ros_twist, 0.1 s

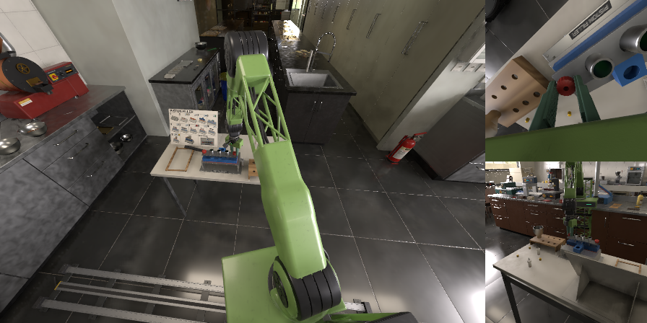R 842 74 152, 0 0 -100, 63 78 0, 29. Base. Camera 19 179 938, 68 -13 -72, -19 -98 0

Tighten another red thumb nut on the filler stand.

twist: {linear: {x: 0.002, y: 0.000, z: 0.008}, angular: {x: -0.01, y: 0.01, z: -1.51}}
gripper: {position: 0.016}
cmd_vel: {linear: {x: 0.000, y: 0.000}, angular: {z: 0.00}}
